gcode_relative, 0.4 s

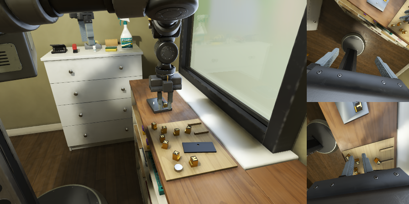R 513 -266 92, 1 1 -100, 94 -34 0, 25. L 315 -36 323, 0 0 -100, 0 -100 0, 110. Camera 172 -784 424, 44 78 -45, 87 -50 -2

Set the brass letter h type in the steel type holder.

T1 G91 G1 X-21.3 Y-30.6 Z-22.5 A-0.2 B0.1 C-0.5 S26.1
